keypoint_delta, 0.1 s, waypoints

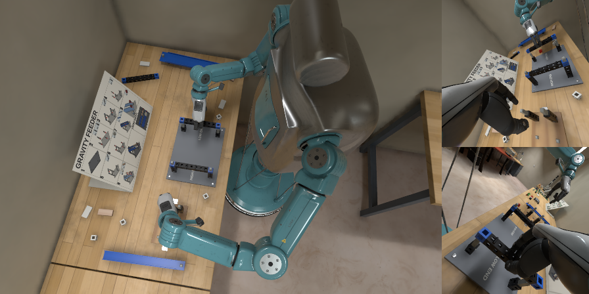R -32 1164 560, 0 100 0, -16 0 -99, 15, tips 15 32 124, 20 62 125, 4 62 125. L -127 1073 175, 0 100 0, 44 0 -90, 23, tips 15 -20 124, 15 -73 126, 7 -44 74. Base. Camera 1282, 4 93 36, 100 -5 0

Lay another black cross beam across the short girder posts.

R500502500498501485502501512t501513496i500491497m500496498 L501500501501499496497499504t500500500i500500500m500500500 B500500500
